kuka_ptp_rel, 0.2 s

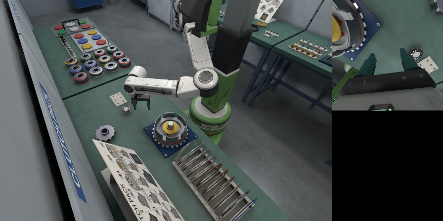R joints -69 74 109 118 -67 -82 73, 658 41 978, 0 0 -100, 81 -59 0, 68. Torso joints 577. Base. Camera 943 669 1721, -39 -53 -75, -81 58 1

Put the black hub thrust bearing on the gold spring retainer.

PTP_REL {A1 7.84, A2 -2.63, A3 -1.49, A4 -3.73, A5 1.09, A6 -1.08, A7 -2.84}
